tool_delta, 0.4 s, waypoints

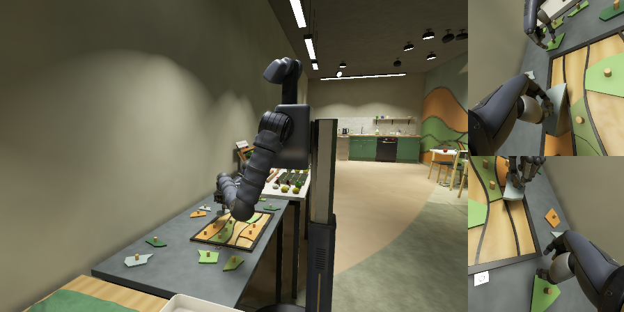R 2 480 1548, 0 100 0, -89 0 -46, 18, tips 15 24 125, 15 70 126, 6 43 74, -10 40 66, -22 39 60. L -59 472 1320, -6 100 2, 12 3 -99, 2, tips 15 -36 124, 16 -60 125, 7 -44 65, -10 -42 58, -22 -41 52. Base. Camera 1354, 0 14 99, 100 0 0

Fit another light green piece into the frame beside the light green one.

R441461512500500552501t500500500i500500500m500500500r500500499l501501500 L523434521504493462498t501493498i501507498m500500500r501500501l501500500 B500500500
